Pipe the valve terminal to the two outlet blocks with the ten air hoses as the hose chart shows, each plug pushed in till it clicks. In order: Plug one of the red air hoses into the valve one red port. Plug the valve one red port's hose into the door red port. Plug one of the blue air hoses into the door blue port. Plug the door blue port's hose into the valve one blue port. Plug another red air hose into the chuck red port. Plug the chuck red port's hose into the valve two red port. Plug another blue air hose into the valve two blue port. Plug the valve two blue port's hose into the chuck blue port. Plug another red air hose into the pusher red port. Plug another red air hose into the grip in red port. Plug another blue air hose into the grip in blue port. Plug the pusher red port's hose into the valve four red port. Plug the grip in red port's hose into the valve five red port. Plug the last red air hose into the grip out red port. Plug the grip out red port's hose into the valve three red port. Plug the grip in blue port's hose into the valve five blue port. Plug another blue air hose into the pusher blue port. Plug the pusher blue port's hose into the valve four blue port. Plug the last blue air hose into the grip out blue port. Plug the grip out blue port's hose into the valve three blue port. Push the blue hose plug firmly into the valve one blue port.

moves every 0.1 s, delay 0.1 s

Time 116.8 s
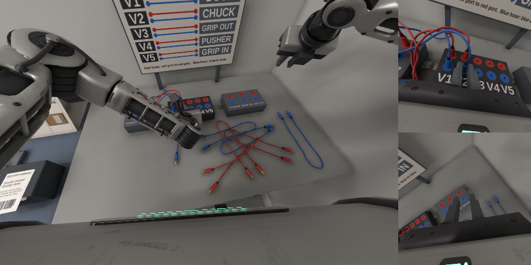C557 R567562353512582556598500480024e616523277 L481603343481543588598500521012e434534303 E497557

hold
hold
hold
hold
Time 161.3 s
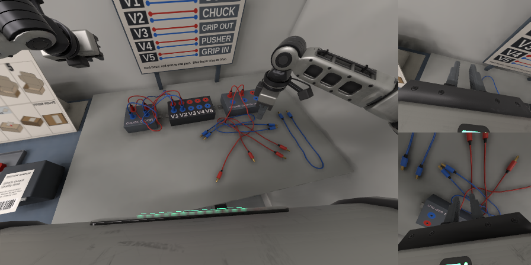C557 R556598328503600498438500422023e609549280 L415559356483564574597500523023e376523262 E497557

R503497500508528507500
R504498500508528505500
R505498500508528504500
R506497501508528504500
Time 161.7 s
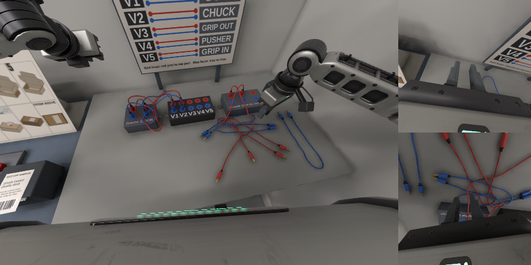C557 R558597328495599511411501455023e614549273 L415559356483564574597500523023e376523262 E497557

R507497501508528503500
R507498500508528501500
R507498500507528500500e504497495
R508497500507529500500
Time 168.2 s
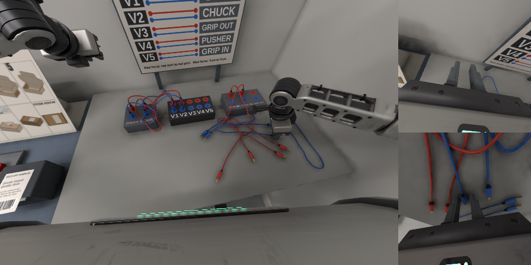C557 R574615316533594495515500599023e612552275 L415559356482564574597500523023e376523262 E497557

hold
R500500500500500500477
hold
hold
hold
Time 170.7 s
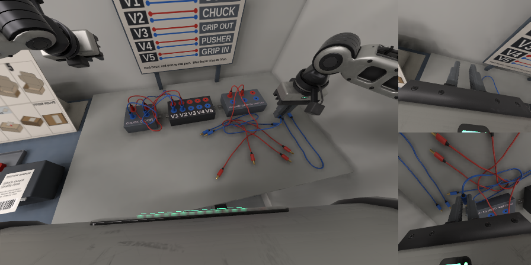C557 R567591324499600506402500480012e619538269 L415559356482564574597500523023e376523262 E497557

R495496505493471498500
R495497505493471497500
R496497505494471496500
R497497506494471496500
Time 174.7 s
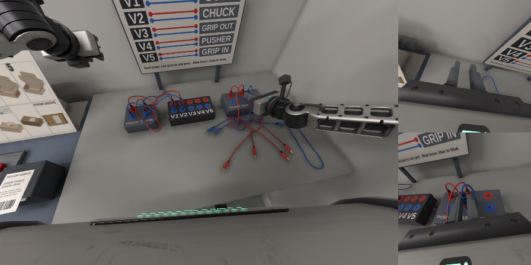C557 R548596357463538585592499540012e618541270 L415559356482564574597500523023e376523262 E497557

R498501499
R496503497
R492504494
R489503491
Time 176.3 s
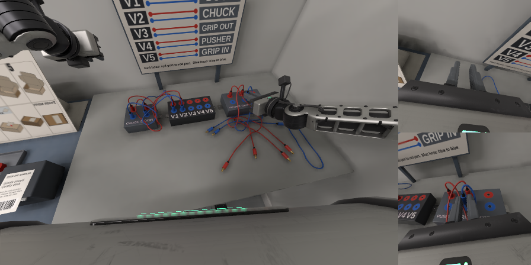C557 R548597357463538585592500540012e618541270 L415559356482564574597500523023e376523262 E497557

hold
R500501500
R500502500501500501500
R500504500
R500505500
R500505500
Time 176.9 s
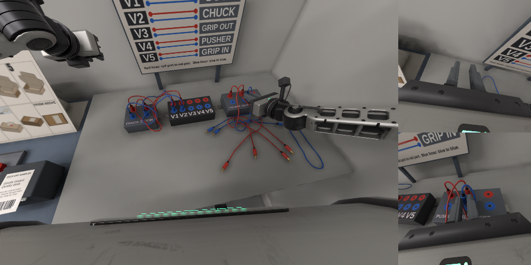C557 R548598357463536585592500540012e618543270 L415559356482564574597500523023e376523262 E497557

R500506500
R500506500
R500507499
R500507499
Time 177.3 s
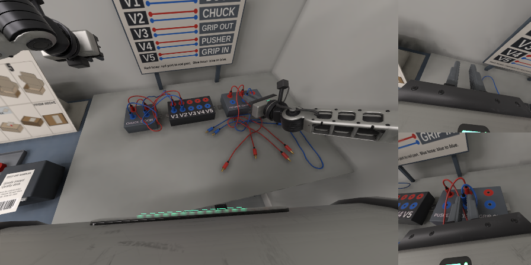C557 R548600357463536586592500540012e617544271 L415559356482564575597500523023e376523262 E497557

R500508500
R500509499
R500511499
R500512500
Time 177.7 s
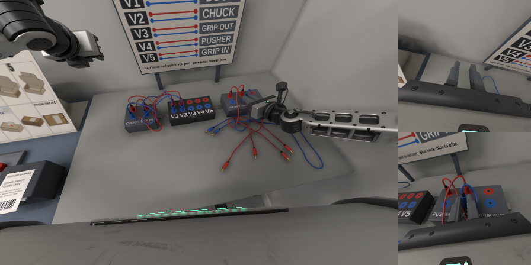C557 R548602357463535586592499540012e617546271 L415559356483564575597500523023e376523262 E497557

R501513500
R501513499
R500501501500500500500
R500501500498500499500
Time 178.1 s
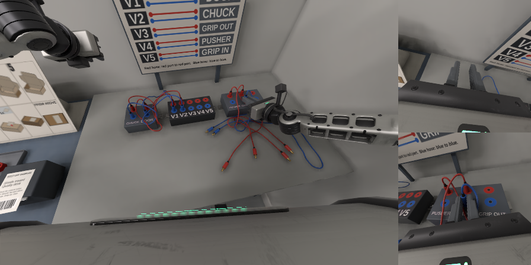C557 R548602357462533586592500540012e617547271 L415559356483564575597500523023e376523262 E497557

hold
hold
hold
hold
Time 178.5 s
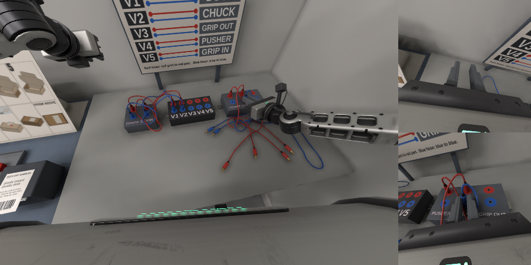C557 R548602357463535586592500540012e617546271 L415559356482564574597500523023e376523262 E497557

R500501500499500500500
R500500500498500499500
R500499500
hold
hold
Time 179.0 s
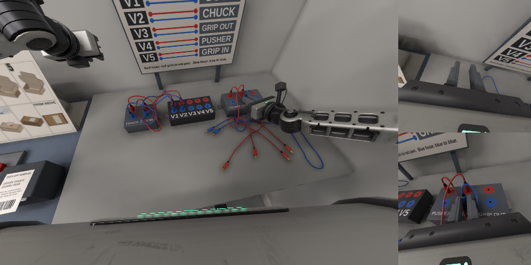C557 R548602357463537585592500540012e617545271 L415559356482564574597500523023e376523262 E497557

hold
R500499500500500500514
R500499500500500500511
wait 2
R502499498
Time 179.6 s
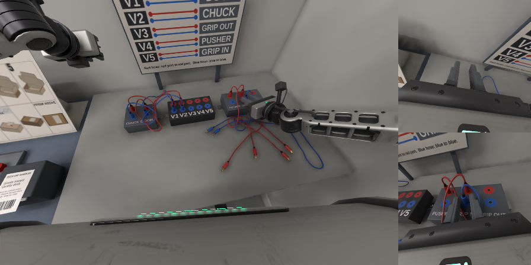C557 R548602357463537585592500540023e617545271 L415559356482564574597500523023e376523262 E497557

R506493488
R510487476
R513484468497501499500
R514485465492503497500
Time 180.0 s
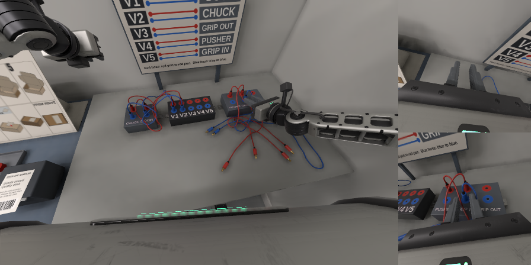C557 R552597348464539585592500539023e622540263 L415559356483564574597500523023e376523262 E497557

R512489471487505495500
R509495478483506493500
R507497480480507493500
R506497478477508493500
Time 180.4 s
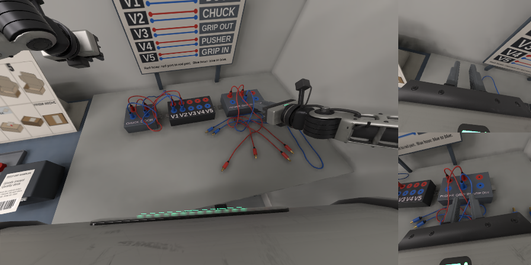C557 R556594338474557578595499532023e625533256 L415559356482564574597500523023e376523262 E497557

R504498475475509493500
R501499473474510494500e495489518
R497499473473510494500
R493500475473510495500
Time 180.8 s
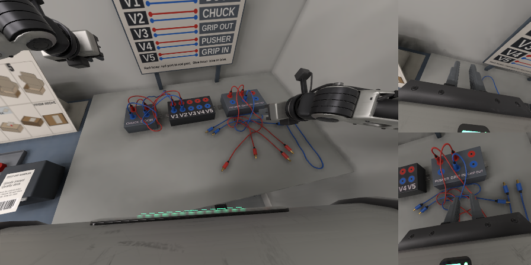C557 R557593325492587549599500517023e623529263 L415559356482564575597500523023e376523262 E497557

R489501476473511497500
R486501478473513498500
R484502478473513499500
R483502477474513500500e481494528
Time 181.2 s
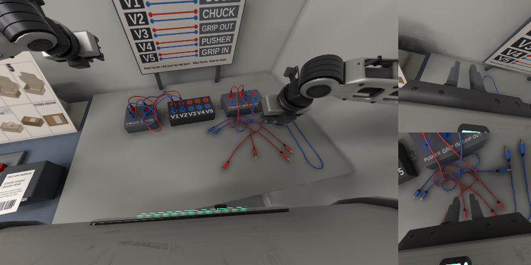C557 R552594314500599511600500499023e615526277 L415559356482564574597500523023e376523262 E497557

R481501476475514501500
R479500476475515503500
R476499475476515505500
R473498474477516506500
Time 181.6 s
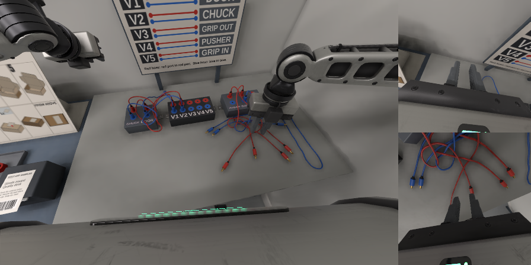C557 R544595305496597478598500480023e609527285 L415560356482564574597500523023e376523262 E497557

R470498472479518507500
R466498469482519508500e497510503
R465502468485519507500e498508502
R470509474489517506500
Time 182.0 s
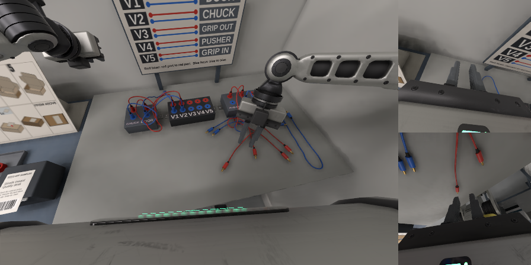C557 R528594290474584453587500451023e607530288 L415559356483565574597500523023e376523262 E497557

R478515482493513505500
R488519490497507503500
R496518497499503501500
R499511500
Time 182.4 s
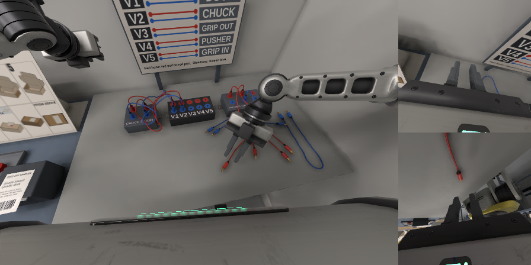C557 R522600285464580451580499440023e606536288 L415559356482564574597500523023e376523262 E497557

hold
hold
R500511502502501499500
R500523503504501498500
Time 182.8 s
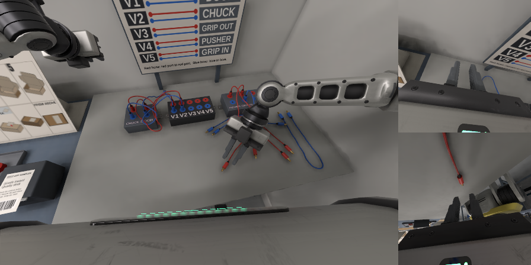C557 R522604286464580452580500439023e606537288 L415559356482564574597500523023e376523262 E497557

R501525502503501498500
R501522501502501498500
R500517501
R500512500e498502502
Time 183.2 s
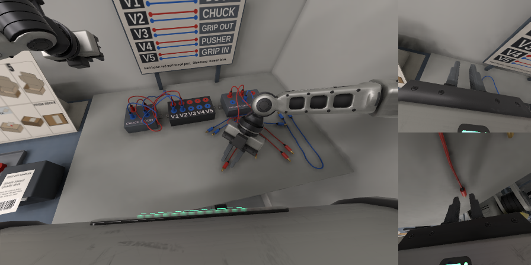C557 R522613286466583455579500439023e604541289 L415559356482564574597500523023e376523262 E497557

R500508500
R500504500
hold
hold
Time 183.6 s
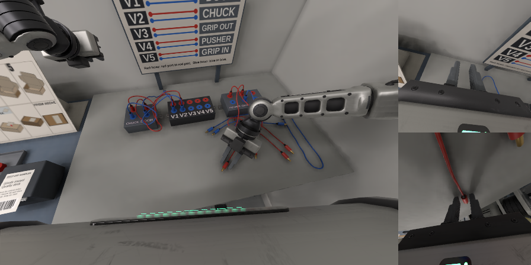C557 R522616286466583455579500439023e603541289 L415559356482564574597500523023e376523262 E497557

hold
R500500500500500500477
hold
hold
hold
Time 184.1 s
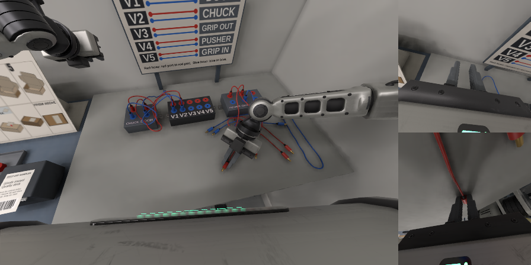C557 R522616286466583455579500439012e603541289 L415559356482564574597500523023e376523262 E497557

R500494500
R500482500501500500500
R500470501505497497500
R500461505510493493500
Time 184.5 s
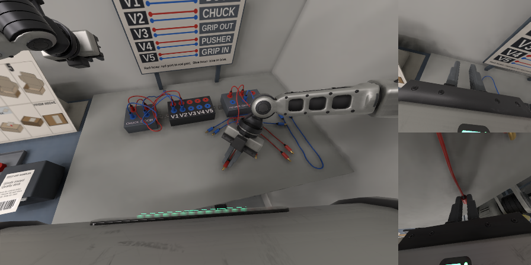C557 R522606287470586459581501441012e604537289 L415559356482564574597500523023e376523262 E497557

R498461513515490489500e485469516
R494467524519488488500e474466522
R490476533520487488500
R487484538521486489500
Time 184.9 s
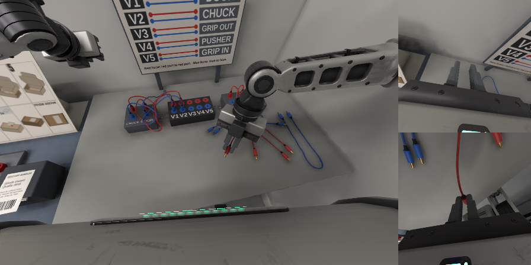C557 R519594298492598482590500457012e595525297 L415560356482564575597500523023e376523262 E497557

R487489540523486490500
R486490541524487492500
R486490540523487493500e471484510
R485490539524487494500e475483507
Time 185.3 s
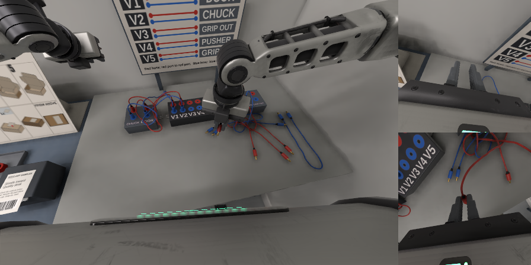C557 R513589314504599513597500474012e581517304 L415560356482564574597500523023e376523262 E497557

R484490539524487495500e478485505
R484488540524486497500
R483488541525486498500
R481488541525487499500
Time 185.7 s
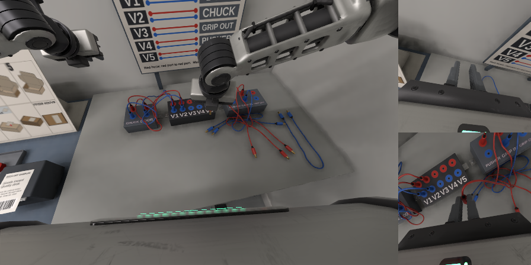C557 R506584332503587548600500495012e573511306 L415559356482564574597500523023e376523262 E497557

R480492543525487500500
R480500545524487502500
R483511540522488503500
R488522531518490503500
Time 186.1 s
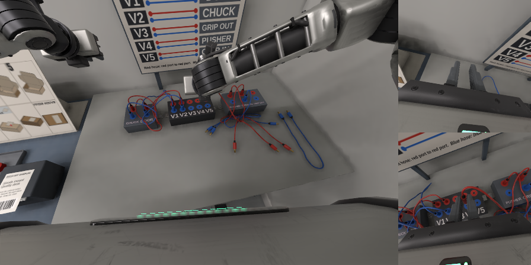C557 R498583350490565576599500513012e568515308 L415559356482564574597500523023e376523262 E497557

R493528519512493502500
R498528509
R501521503501499501500
R501512500
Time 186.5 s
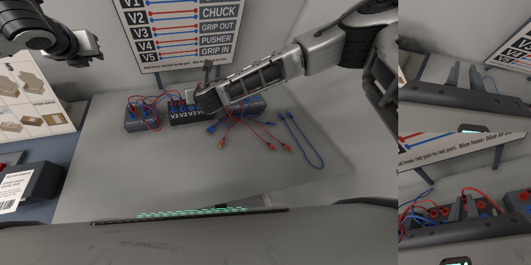C557 R496594356483556581598500520012e566525309 L415559356482564574597500523023e376523262 E497557

R501505499
hold
R500501500
hold
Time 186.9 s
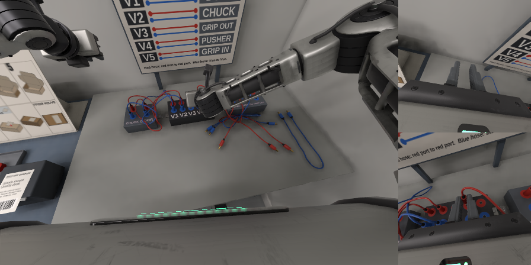C557 R496595356483556581598500520012e566526309 L415559356482564574597500523023e376523262 E497557

hold
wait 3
R501502500
R501504500
R501506500
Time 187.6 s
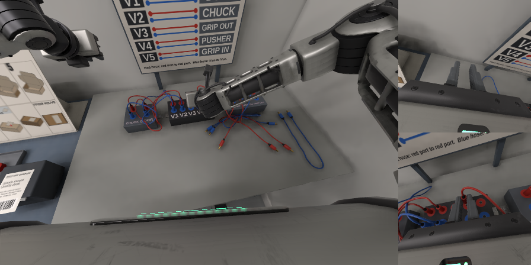C557 R496596356483556581598500520012e566527309 L415559356482564574597500523023e376523262 E497557

R501506500
R500505499
R500505499
R500506500
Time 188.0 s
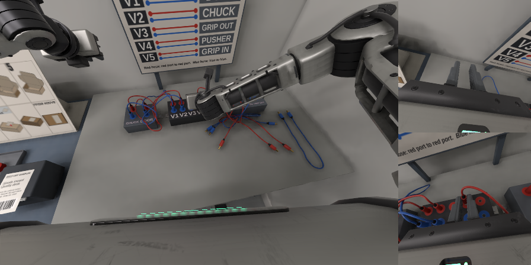C557 R497599356483556581598500520012e566529309 L415559356482564574597500523023e376523262 E497557

R500507500
R501507499
R501508500
R501508500499500499500
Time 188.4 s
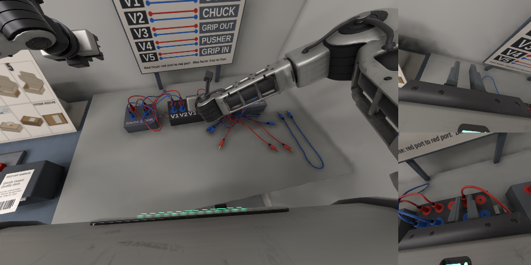C557 R496601356483555582598501520012e566530309 L415559356482564575597500523023e376523262 E497557

R501509500
R501511500e495501501
R501513500e497504500 Le501499501
R501512500e497505500
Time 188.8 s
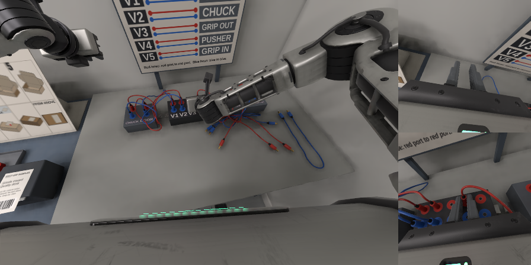C557 R496602356483554582598500520012e565531309 L415559356482564575597500523023e376523262 E497557

R500501500499500500500 L500502501
hold
hold
hold
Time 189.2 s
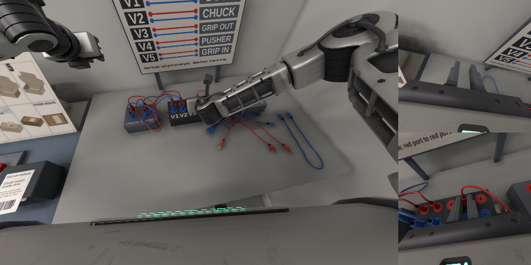C557 R496602356483555582598500520012e565531309 L415560356482564574597500523023e376523262 E497557

hold
hold
R501500499498500499500
R501499499
hold
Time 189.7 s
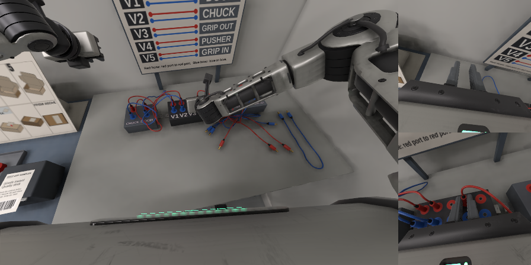C557 R496602356484556581598500520012e565530309 L415560356483564574597500523023e376523262 E497557

R501499499500500500500
hold
hold
R500500500
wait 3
R500500500500500500514
R500500500500500500511
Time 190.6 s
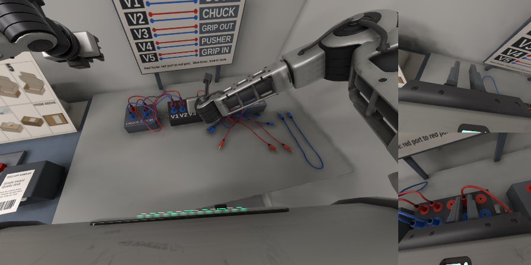C557 R496602356483556581598500520016e565530309 L415560356482564574597500523023e376523262 E497557

hold
hold
R501496496
R504488486
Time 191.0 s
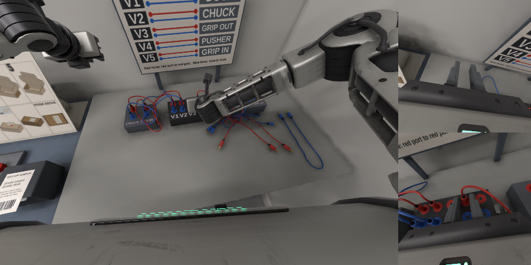C557 R496602355483556581598500520023e565530309 L415560356482564574597500523023e376523262 E497557

R506480476499501500500
R507475468497502500500
R509476464492504499500
R510480463483507497500
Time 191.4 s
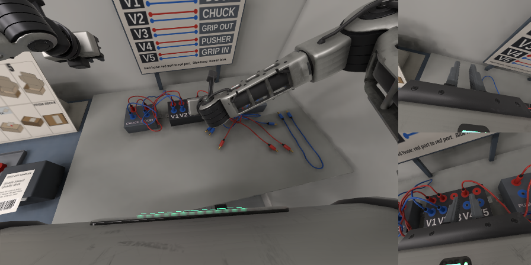C557 R500592342486561578598501517023e569523308 L415560356483564574597500523023e376523262 E497557

R510485463476510496500
R509490464474511497500
R509494466474512499500
R510497467474512500500
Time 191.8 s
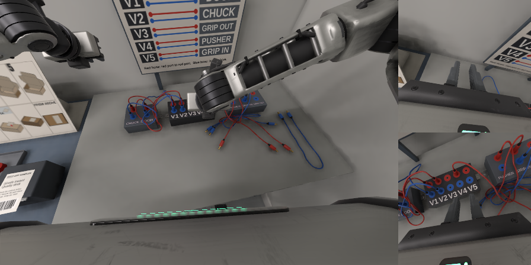C557 R505587325500588548600501499023e572516307 L415560356483564574597500523023e376523262 E497557

R510500466473511501500
R509502466473511502500
R510504468474512503500e515505496
R511506470474512504500
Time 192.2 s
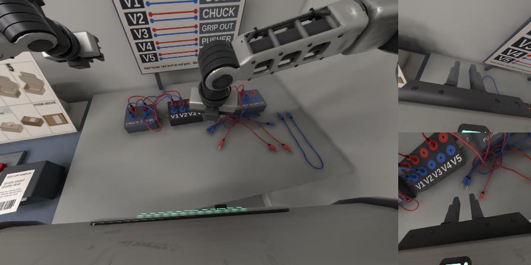C557 R509588312502599515599500484023e578517305 L415560356483564574597500523023e376523262 E497557

R513507472475511505500
R517508475475511506500
R519508483475511508500
R519509497476511509500
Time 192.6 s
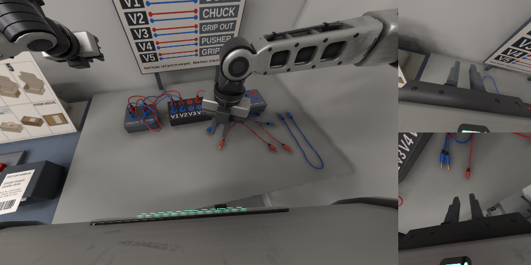C557 R517591301490596473594500465023e590525301 L415559356483564575597500523023e376523262 E497557

R516511509477511509500
R510516516479510509500 L500500500
R505519515483508508500
R502520508490505505500
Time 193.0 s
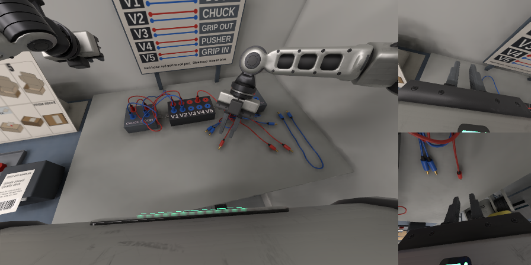C557 R521599307473582450588500452023e595535297 L415559356483564574597500523023e376523262 E497557

R500517502
Re498501501
R500502500500500500500
R500500501
